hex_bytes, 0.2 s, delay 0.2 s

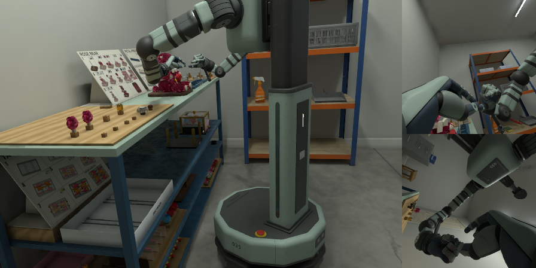R -55 84 1609, -81 11 -57, 42 -59 -70, 13, tips 13 21 104, 13 57 105, 6 36 62, -8 34 55. L -96 82 1578, 81 30 51, 7 80 -59, 0, tips 14 -33 103, 14 -44 104, 5 -37 56, -8 -35 50. Base. Camera 1026, -2 28 96, 100 7 0

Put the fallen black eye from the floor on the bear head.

7D57EE79A8DF869857D6880080080080080080080080080080080080080A7D87E574168B870FFF7FF7E47FF7FF82C7FA800800800800800800800800800
